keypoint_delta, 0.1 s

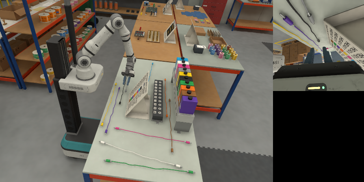R -31 956 1302, -18 66 -73, 95 -9 -31, 26. Base. Camera 1066, 4 62 78, 100 -7 0

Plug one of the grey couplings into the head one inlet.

R496534527509487484512491494 B500500500
